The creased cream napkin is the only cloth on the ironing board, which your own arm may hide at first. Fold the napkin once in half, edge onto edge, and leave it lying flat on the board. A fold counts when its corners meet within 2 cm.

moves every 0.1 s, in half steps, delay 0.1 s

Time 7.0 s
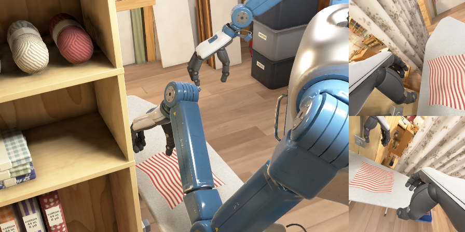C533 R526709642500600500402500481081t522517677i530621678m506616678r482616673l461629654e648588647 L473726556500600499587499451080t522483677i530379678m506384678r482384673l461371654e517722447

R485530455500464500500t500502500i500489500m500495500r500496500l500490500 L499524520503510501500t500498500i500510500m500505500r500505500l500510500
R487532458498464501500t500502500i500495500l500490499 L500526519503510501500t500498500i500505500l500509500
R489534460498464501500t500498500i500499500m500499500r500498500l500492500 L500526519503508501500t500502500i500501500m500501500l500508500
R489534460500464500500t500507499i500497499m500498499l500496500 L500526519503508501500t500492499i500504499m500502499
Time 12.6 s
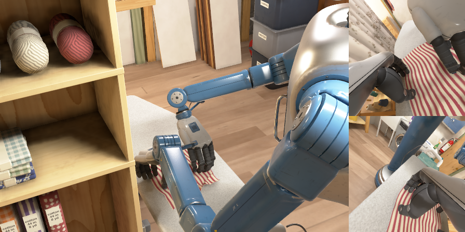C533 R514780601501600498552498415059t522526677i530607678m506607678r482608673l461611655e599692630 L471780577500600501552501415060t521475676i529393678m506393678r482392673l461389655e517723444

Rt500502500i500497500m500497500r500497500l500498500 Lt500497500i500502500m500503500r500503500l500501500
R501500497t500504500i500494500m500495500r500495500l500496500 Lt500495500i501500500m500505500r500505500l500503500
Rm500495500r500495500l500496500 L502502496i500499500m500505500r500505500l500503500
Rt500504500i500494500m500495500r500495500l500496500 Lt500499500m500505500r500505500l500503500
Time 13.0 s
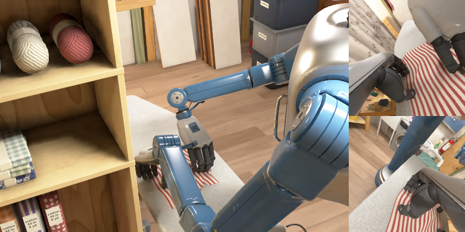C533 R514780602500600499552499415056t522527677i530604678m506604678r482605673l461609655e599692630 L471780577500600501553501415058t521474677i530394678m506396678r482395673l461391655e517723444

R502502496t500505500i500494500m500495500r500495500l500496500 Lm500505500r500505500l500504500
Ri500494500m500495500r500499500l500496500 Lm500505500r500505500l500504500
Rt499500500i500498500m500501500r500502500l500496500 Lm500505500r500505500l500504500
Rt500507499i500497499m500499500r500499500l500493500 Lt500501500m500505500r500505500l500504500
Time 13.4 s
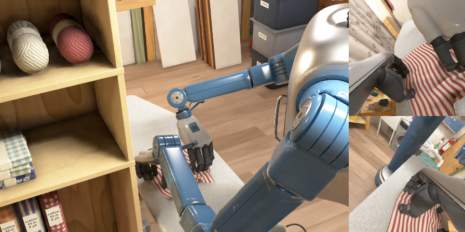C533 R514780602500600499552499415046t522529677i529596678m506598678r482600673l461604655e599692631 L471780577500600501553501415054t521473676i529392678m506403678r482402673l461395655e517723444

R502502496t501514497i500494498m500497499l500491500 Lm500505500r500505500l500505500
Rt501520496i500491498m500494499 Lt500498500m499500500r500499500
Rr500498499 L502504496t501491499i500504499m500501499
Rt501508498i500495499m500496499r500498499l500497500 Lt501484498i500508499m500502499r500498500
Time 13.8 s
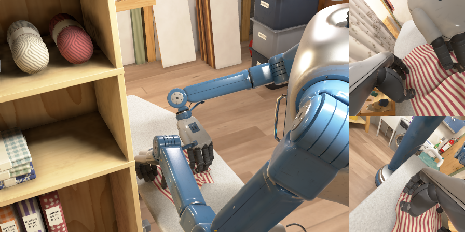C533 R514780602500600499552499415028t522542674i529589676m506595677r483599673l461594655e599692630 L471780577500600501553501415052t521473676i529392678m506408678r482407673l461401655e517723444

R501500497t500505500i500496500m500496500l500496500 Lt501482497i500509499m500504499
Ri500496500 L501502497t501484497i500508499m500504499r500502500l500502500
R502500499t500504500i500496500m500497500l500497500 Lt501490498i500506499m500505499r500504500l500504500
R502502499t500504499i500496499m500496499l500496500 Lt500494499i500505500m500505500r500505500l500505500
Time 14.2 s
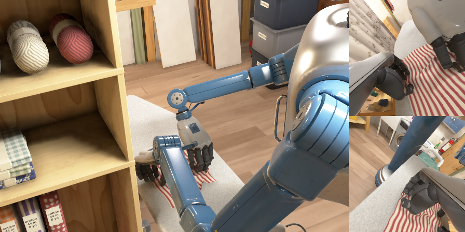C533 R514780601500600499552499415014t522551673i529583676m506590677r483597672l461590655e599692630 L471781577500600501552501415027t522455674i529402677m506411677r482405673l461402655e517723444

Rt500505499i500496499m500495499l500496500 L501500497t500496500i500504500m500504500r500504500l500504500
Rm500496500 L501502497t500496500i500504500m500504500r500504500l500504500
Ri500498500l500498500 Lt500496500i500504500m500504500r500504500l500504500
Rt500503499i500497500m500498500l500498500 Lt500496500i500505500m500504500r500504500l500504500
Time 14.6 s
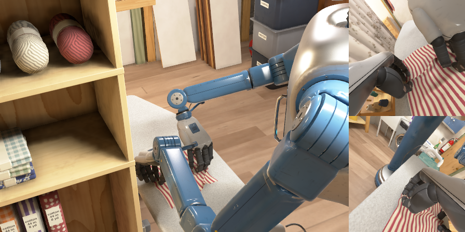C533 R514781601501600498552498415005t522555673i529579675m506585676r483597672l461586655e599692630 L471781577500600502553502415015t523448673i529407676m506417676r482411673l461407655e517723443

R502502499m500497500l500498500 Lt500496499i500505499m500504500r500504500l500504500
Rt500503499l500498500 Lt500496499i500505499m500504500r500504500l500504500
Rt501503500i500497500m500498500 L502504496t500496499i500504500m500504500l500504500
Rt501504500m500498500l500499500 Lr500502500
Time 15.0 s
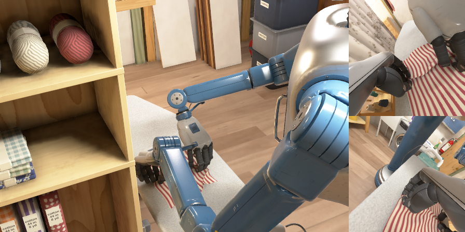C533 R514781601501600498552498415003t522556672i530578676m506583676r483597672l461584655e599692630 L471781577499600502553502415005t523444672i529412676m506422676r482416673l461413655e517723443

Ri500496499l500499500 Lt500498500i500503500m500502500r500502500l500502500
R502502499t501505499i500495499m500498500l500498500 Lt500497500i500504499m500503500r500503500l500502500
Rt501505499m500498500l500497500 Li500504499r500503500l500503500
Rt501506498i499494498m500498500 Lt500497500i500504500m500503500r500503500
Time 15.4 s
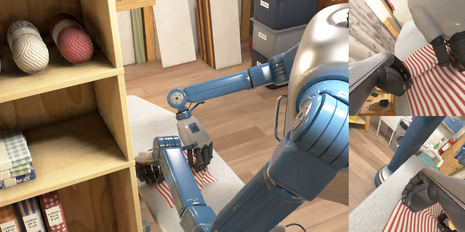C533 R514780601501600498552498415001t522557673i530578676m506581676r483597672l460582655e599692630 L471781578499600502553502415000t523441672i529414676m506425676r482419673l460416655e517723443

R502498499i499494498m500498500l501498500 L504498495i500503500l501502500
R502488499t501507498m500498500 L504488495500500500500t500496499i500504499m500504499r500502500l500502500
R502476499504500502500t501507498 L502478499501500502500t500495499i500504499m500504499r500503500l500503500
R500462500505500504500i500494498l500499500 L501464502504500502500m501504499
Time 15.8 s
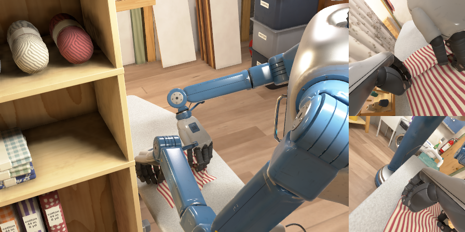C533 R514780602501600498552498415000t522557673i529577677m506578676r483597672l461579655e599692630 L471780577499600502553502415000t523439673i529418676m505427677r482422673l461419655e517723443

R501452502505500504500t501507498i500493498m500499500 L502450503504500502500i500502500r500502500
R500436507507500503500 L500436507505500504500t500496499i500502500m500504499r500502500l500502500
R498426511508500505500m500499500l500499500 L497426514507500503500i500503500
R494420513508500505500t501508498i499492498m500498500 L496422517507500503500m500504498
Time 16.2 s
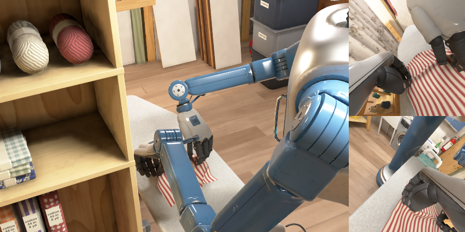C533 R514770603498600503552503415000t522557674i530576677m506577676r483597672l461578655e602688634 L471771579497600505552506415000t523437673i530420676m506428677r482425673l461422655e516723443

R494422516507500503500l500499500 L496422517507502503500t500495498i500504499m500503499r500502500l500502500
R493422514507500503500t501509497l500499500 L498422515505502504500m500503499
R494426513508500505500t501510497i499491497m500498500l500498500 L497426514505500504500t498511504i500496502m500497502r500501500
R504522491497500499500 L502522492499500498500t498507504i500499502m500499502r500503500l501503500
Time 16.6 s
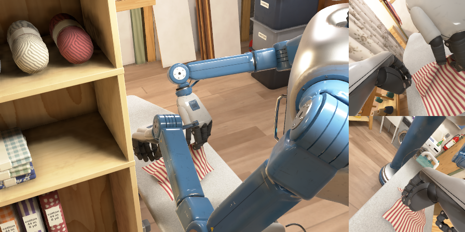C533 R512754607494599508552510415000t522557674i530576678m506576676r483597672l461577655e603682638 L470755583494599510552511415000t523437673i530421676m505431676r482427673l460424656e514721445

Lt498505503i500502501m500496501r500499500l501499500
Rt502511497i500490497m500499500l500499500 Lt499498501i500506500
R497492499l500498500 Lt500496500i500506500
Li500505500
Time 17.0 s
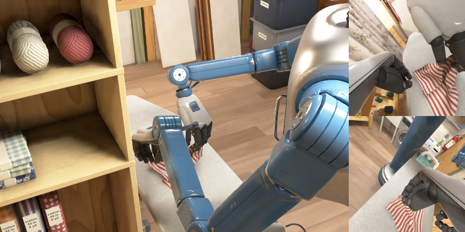C533 R512757606495600507552509415000t521558675i530576678m506574676r483597672l461575655e603683638 L470757583495599509552510415000t521443676i530421678m505428678r482427673l461424655e514721445

Rt502512496i499489496m500498499l500498500 L504500495t501494498i500504498m500501499
Lt501488496i499506497m501503499
hold
Lt500498499i500502499m500500501
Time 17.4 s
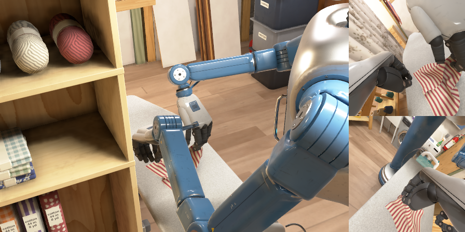C533 R512757606495600507552509415000t521558675i530576678m506572676r483597672l461573655e603683638 L470758582495599509552510415000t521440676i530425678m506428677r482426673l461424656e515721445

hold
Lt500499500i500502500
hold
Lm500500499
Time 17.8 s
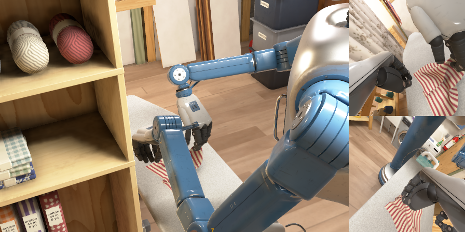C533 R512757606495600507552509415000t521559675i530576678m506572676r483597672l461573655e603683638 L470758582495599509552510415000t521440676i530424678m506428678r482426673l461424656e515721445

Li500502499
Lt501498499
Lt501497499
hold
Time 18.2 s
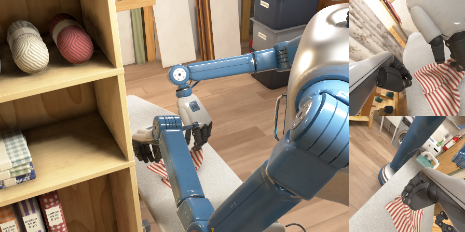C533 R512757606495600507552509415000t521559675i530576678m506572676r483597672l461573655e603683638 L470758582495599509552510415000t521440676i530424678m506427677r482426673l461424656e515721445

hold
hold
hold
hold
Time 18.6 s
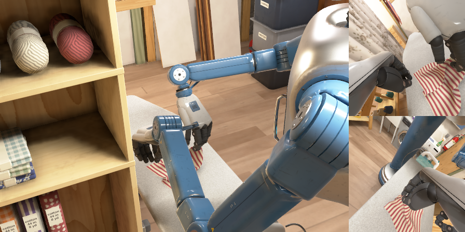C533 R512757606495600507552509415000t521559675i530576678m506572675r483597672l461573655e603683638 L470758582495599509552510415000t521440676i530424678m506427677r482426673l461424656e515721445

hold
hold
hold
hold
